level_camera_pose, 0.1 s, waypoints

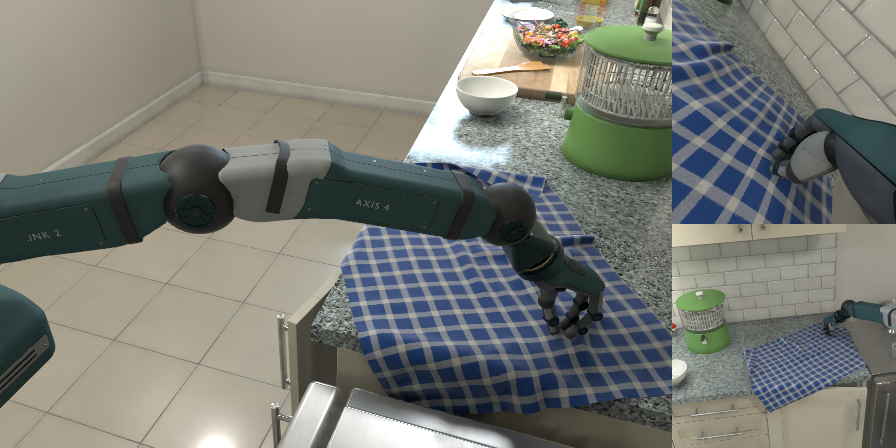R 323 597 653, 4 100 0, 99 -4 10, 3, tips 15 38 125, 21 56 125, 4 55 125. Camera 1523, 0 55 84, 100 -1 0
R581649413504600500599496510003t500500500i500500500m500500500

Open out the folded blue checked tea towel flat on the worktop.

R584650412508600501599491509002t500500499i500501501m500501500
